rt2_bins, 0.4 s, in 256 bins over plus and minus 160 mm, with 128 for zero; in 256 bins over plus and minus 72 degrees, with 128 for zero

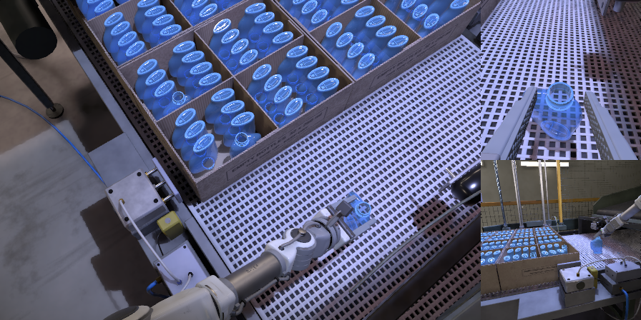R 875 -99 743, 84 -1 -54, -1 -100 0, 56. Camera 511 -175 1622, 22 36 -91, 82 -57 -2

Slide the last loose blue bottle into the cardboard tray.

0 136 129 124 128 128 128 77
